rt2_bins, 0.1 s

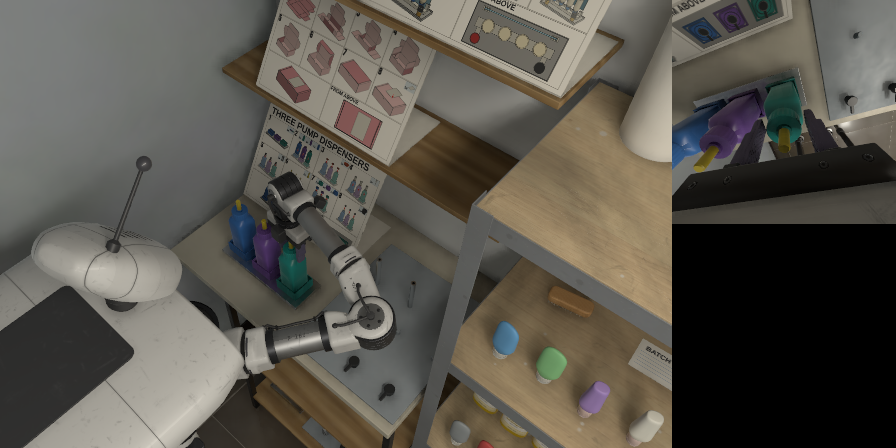R 618 110 175, 0 0 -100, -7 -100 0, 54. Base. Camera 5 -603 1423, 46 43 -78, 67 -74 -1

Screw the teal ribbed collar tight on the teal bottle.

0 128 128 128 128 128 149 145 128 128 128
